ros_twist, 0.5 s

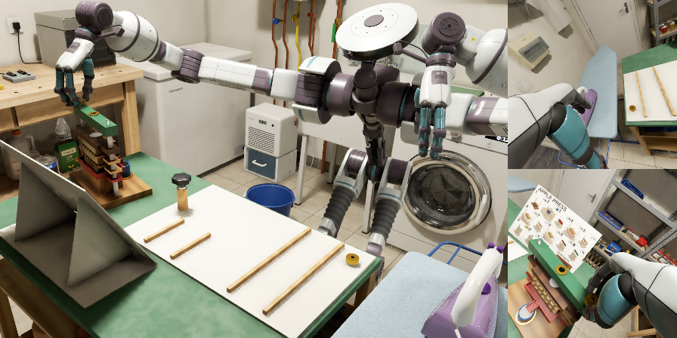R 707 -701 267, -1 0 -100, 100 0 -1, 22, tips 21 37 153, 34 79 154, 9 80 154. L 514 251 286, 0 0 -100, -94 -34 0, 119, tips 21 14 152, 30 -130 154, 6 -130 154. Camera 1583 394 684, -78 -44 -44, -50 87 3

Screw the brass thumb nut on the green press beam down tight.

right_twist: {linear: {x: 0.000, y: 0.003, z: -0.001}, angular: {x: 0.00, y: -0.01, z: -1.87}}
right_gripper: {position: 0.007}
right_thumb: {thumb_x: 0.000, thumb_y: 0.000, thumb_z: 0.000}
right_index: {index_x: 0.000, index_y: 0.000, index_z: 0.000}
right_middle: {middle_x: 0.000, middle_y: 0.000, middle_z: 0.000}
left_twist: {linear: {x: 0.000, y: -0.001, z: 0.000}, angular: {x: 0.00, y: 0.00, z: 0.00}}
left_gripper: {position: 0.119}
left_thumb: {thumb_x: 0.000, thumb_y: 0.000, thumb_z: 0.000}
left_index: {index_x: 0.000, index_y: 0.000, index_z: 0.000}
left_middle: {middle_x: 0.000, middle_y: 0.000, middle_z: 0.000}
